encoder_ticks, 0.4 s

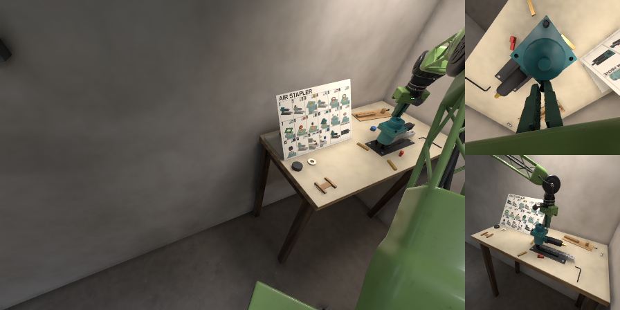R joints 9 49 68 1 62 -29, 1038 -154 155, 2 1 -100, -33 94 0, 9. Torso joints 588. Base. Head 23 45. Camera 15 227 692, 65 28 -71, 40 -92 0
2152,2608,2818,2058,2751,1720,9,588,0,0,2048,2314,2559

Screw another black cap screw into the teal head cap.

2152,2611,2822,2057,2745,1720,0,588,0,0,2048,2314,2559
